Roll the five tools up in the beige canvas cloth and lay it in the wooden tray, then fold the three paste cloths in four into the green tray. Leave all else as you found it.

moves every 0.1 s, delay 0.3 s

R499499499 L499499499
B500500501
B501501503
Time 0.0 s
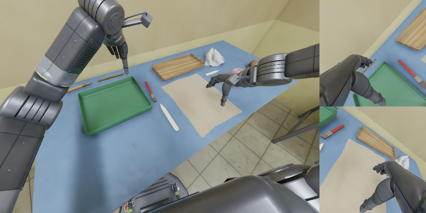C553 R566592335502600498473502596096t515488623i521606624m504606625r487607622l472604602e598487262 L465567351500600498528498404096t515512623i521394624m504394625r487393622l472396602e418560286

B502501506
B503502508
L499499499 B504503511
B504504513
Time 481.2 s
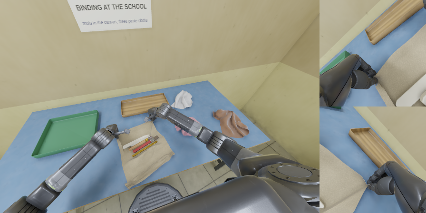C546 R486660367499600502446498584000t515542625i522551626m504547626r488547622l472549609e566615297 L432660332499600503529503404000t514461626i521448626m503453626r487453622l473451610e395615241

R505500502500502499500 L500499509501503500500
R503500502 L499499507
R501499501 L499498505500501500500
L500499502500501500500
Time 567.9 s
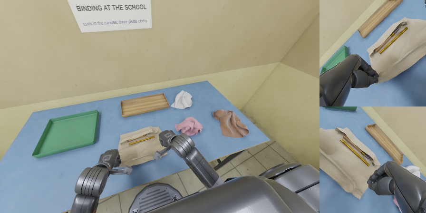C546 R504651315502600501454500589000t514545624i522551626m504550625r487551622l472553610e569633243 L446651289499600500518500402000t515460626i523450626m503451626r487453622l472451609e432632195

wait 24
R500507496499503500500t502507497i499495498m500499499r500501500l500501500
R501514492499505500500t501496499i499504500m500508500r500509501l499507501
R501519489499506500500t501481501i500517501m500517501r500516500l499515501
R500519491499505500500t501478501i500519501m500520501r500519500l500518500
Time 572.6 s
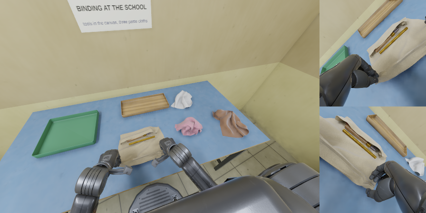C546 R505663311502600499461502592024t515528625i521567626m504567625r487565622l472569609e569632234 L446651289499600500518500402000t515460626i523450626m503451626r487453622l472451609e432632195

R500500498t500505500i500494500m500495500r500494500l500495500
R500499498t500505500i500494500m500495500r500494500l500495500
R501499499t500505500i500494500m500495500r500494500l500495500
Rt500505500i500494500m500495500r500494499l500495500
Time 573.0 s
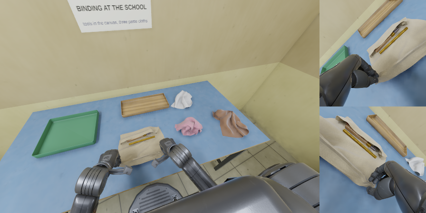C546 R505663310502600499461502592010t515534625i521559626m504560625r487557622l472562609e570632233 L446651289499600500518500402000t515460626i523450626m503451626r487453622l472451609e432632195

R500500500t500506500i500493499m500494500r500494499l500495500
R500500500t500507499i500493498m500494500l500495500
Rt500508499m500494500l500495500
R500500500t500505498i500495498m501498499l501495500
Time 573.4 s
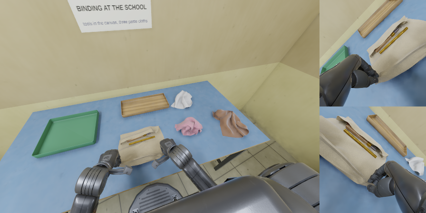C546 R505663310502600499461502592001t515539625i521554627m504555626r487550622l472556609e570632233 L446651289499600500518500402000t515460626i523450626m503451626r487453622l472451609e432632195

R500500500t500510497i499493498m501498499
Rt501515495i499490497m501497498
Rm500496498
Rt501515495
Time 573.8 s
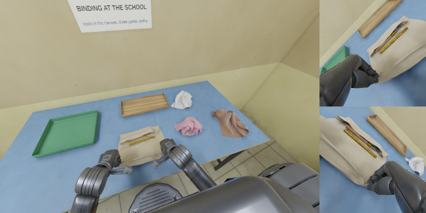C546 R505662309502600499461502592000t515539626i522553626m503551627r487547621l472550609e570632233 L446651289499600500518500402000t515460626i523450626m503451626r487453622l472451609e432632195

hold
Rt501516495i498491497
hold
hold
hold
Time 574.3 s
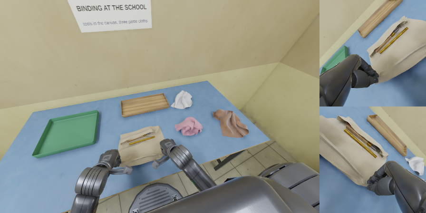C546 R505663309502600499461502592000t515539626i522552626m504551626r487547621l473548609e570632232 L446651289499600500518500402000t515460626i523450626m503451626r487453622l472451609e432632195

R500492502t502519494i499489496m501495498
R500484502t502520493i499488495
R499479503
R499480503m500495497
R499481503e498502512
R499482503e502502517
